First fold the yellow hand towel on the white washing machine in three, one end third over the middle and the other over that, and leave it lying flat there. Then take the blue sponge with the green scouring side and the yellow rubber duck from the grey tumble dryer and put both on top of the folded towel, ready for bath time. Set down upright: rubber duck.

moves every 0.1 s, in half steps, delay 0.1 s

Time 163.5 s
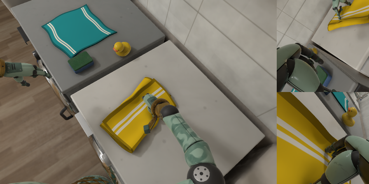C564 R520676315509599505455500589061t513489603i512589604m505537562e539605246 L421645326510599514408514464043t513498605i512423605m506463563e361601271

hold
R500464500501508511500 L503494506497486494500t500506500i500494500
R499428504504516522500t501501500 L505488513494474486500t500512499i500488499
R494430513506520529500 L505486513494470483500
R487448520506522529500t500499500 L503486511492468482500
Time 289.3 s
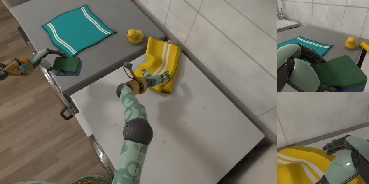C564 R526666350519558579598492482081t513489603i518590604m503589605e504616272 L439648345574567502500504400050t513494604i518432606m504431605e376601277

R482502478503536500500
R485502478500532500500
R491502483500520500500
R498500490
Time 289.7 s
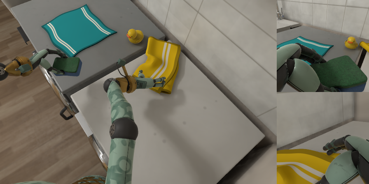C564 R522666346541557571589492456081t513489603i518590604m503589605e495623275 L438648345574567502500504400050t513494604i518432606m504431605e376601277

hold
hold
hold
hold
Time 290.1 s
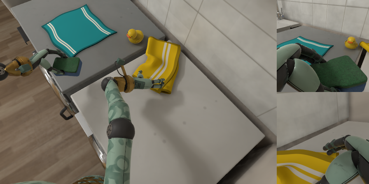C564 R522666345542557571589492454081t513489603i518590604m503589605e495623275 L439648345574567502500504400050t513494604i518432606m504431605e376601277

hold
R505500491
hold
hold
hold
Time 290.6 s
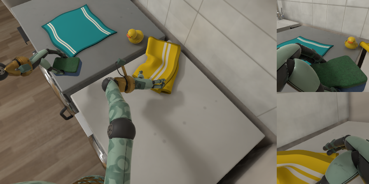C564 R523666345541557571589492455081t513489603i518590604m503589605e495623275 L438648345574567502500504400050t513494604i518432606m504431605e376601277

hold
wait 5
R507516504500488500500
R512534514500478500500
R513536512499476501500
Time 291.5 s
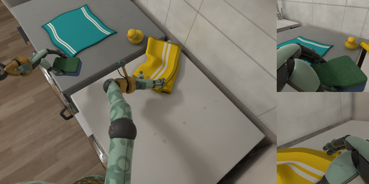C564 R524670347536557574592492462081t513489603i518590604m503589605e497624275 L438648345574567502500504400050t513494604i518432606m504431605e376601277

R510530509499480501500
R506518503500488500500
hold
hold
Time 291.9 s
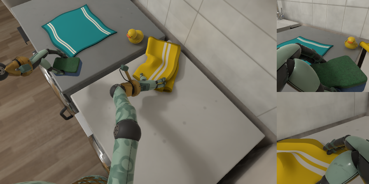C564 R525674349528557577595492471081t513489603i518590604m504589605e499625275 L439648345574567502500504400050t513494604i518432606m504431605e376601277

hold
hold
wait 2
R501502496m499500500
hold
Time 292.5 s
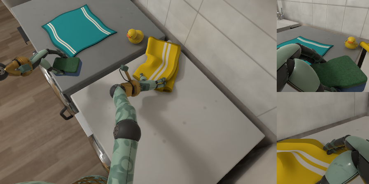C564 R525674349528557577595492471081t513489603i518590604m504590605e499625275 L438648345574567502500504400050t513494604i518432606m504431605e376601277

R501502496
R501504496
hold
R503504494m499500501
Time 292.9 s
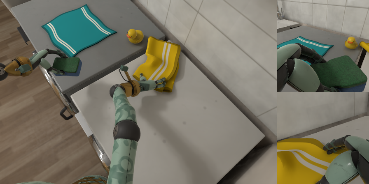C564 R524675349528557577595491471081t513489603i518590604m504590605e499626275 L438648345574567502500504400050t513494604i518432606m504431605e376601277

hold
Rm499499501
R503504497
Rm498499500
Rt500501499
hold
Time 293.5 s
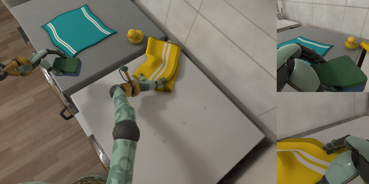C564 R525675349529557577595491471081t513489603i518590604m504590605e498627275 L438648345574567503500504400050t513494604i518432606m504431605e376601278

Rt500502500
R504504501500498503500t499503501
R505504510500494503500t499505502
R505504515501490501500t499505502m498498501
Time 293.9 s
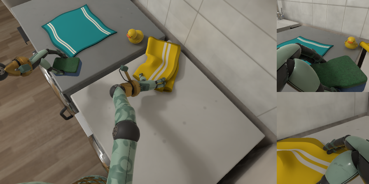C564 R525675350528557577595492472081t513491602i518590604m504591605e498627275 L438648345574567502500504400050t513494604i518432606m504431605e377601278

R505504518501490501500
R505506518500490503500t499502500m498497501
R505506518500490503500t499500499
R505506510m498496501
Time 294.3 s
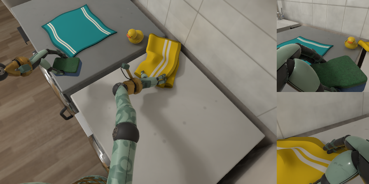C564 R525675355522557579597492479081t513495604i518590604m504591605e498631275 L438648344574567502500504400050t513494604i518432606m504431605e377601278

R503506503501496501500
R501506499m498496501
Rm497495501
hold
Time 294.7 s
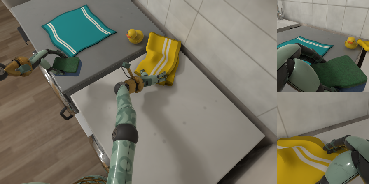C564 R525675356521557580598492481081t513495603i518590604m504591605e498632275 L438648345574567503500504400050t513494604i518432606m504431605e377601278

hold
hold
Rm498495501
Rt500499500m498494501
Rt500499500
hold
hold
Rt499501500
hold
Rm497494501
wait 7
Rm497493502
hold
Rt499500500
hold
Rm498494501
hold
hold
hold
R501506496500496503500
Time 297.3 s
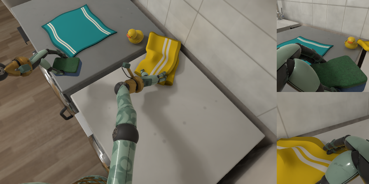C564 R526675356521557580598491481081t513494603i518590604m503589605e498632275 L438648345574567503500504400050t513494604i518432606m504431605e376601278

R506506497500492503500
R508506497500490503500
R510506498500488503500
R511508497499488504500
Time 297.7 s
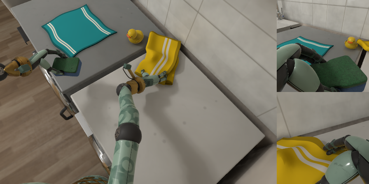C564 R526675356516557581599491487081t513494603i518590604m503587606e501629275 L438648344575567503500504400050t513494604i518432606m504431605e377601278

R511508497499488504500m497498500
R513508498500486503500m497499500
R511506499500486503500m497501500
R511508499500488503500m497502500
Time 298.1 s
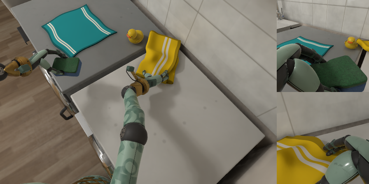C564 R528675356508557582600491497081t513493603i518590604m503585605e505626274 L438648344574567503500504400050t513494604i518432606m504431605e377601278

R513508498500488503500m497503500
R511506497500488503500m497504500
R511506497499488504500m497504500
R510508498497490503500m497505500
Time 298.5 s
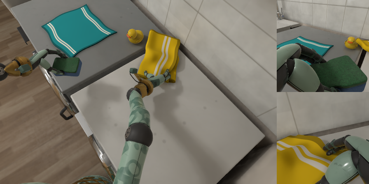C564 R529675357501557582600492505081t514494603i518590604m503587605e508624273 L438648345574567502500504400050t513494604i518432606m504431605e377601278

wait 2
Rm497503500
R504506496
Rm497503500
hold
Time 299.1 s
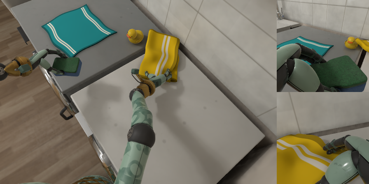C564 R530675357499557582599492507081t514494603i518590604m504590605e509624273 L438648345574567502500504400050t513494604i518432606m504431605e377601278

hold
hold
Rt498501500
R503506497500500503500
hold
hold
hold
Rt499500500
hold
hold
Rm496501500
hold
hold
hold
Rm496500501
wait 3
Rt500501500m497500500
hold
hold
R501508496500498503500
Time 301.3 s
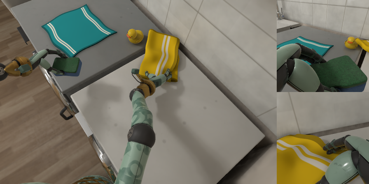C564 R530675357499557582599492507081t513494603i518590604m503590606e509624273 L438648345574567502500504400050t513494604i518432606m504431605e377601278

R503506494500494503500
R505506494500490503500t499500500
R505508494500488503500m497500500
R504508496500488503500
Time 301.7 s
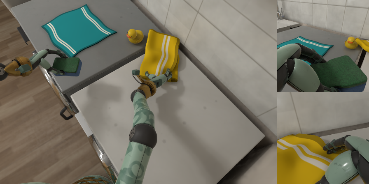C564 R530675356495557582599491512081t514494603i518590604m503590605e511623272 L438648345574567502500504400050t513494604i518432606m504431605e377601278

R504506496499488504500
R504506496499488504500m497499500
R504506496499488501500
R504508496499488501500
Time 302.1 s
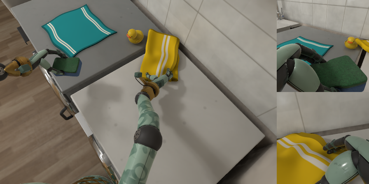C564 R530675356488557581598492520081t514494603i518590604m503590605e514622271 L438648344574567502500504400050t513494604i518432606m504431605e377601278

R503508494500486503500
R503506494500486503500
R504506496499488504500
R503508497499488504500
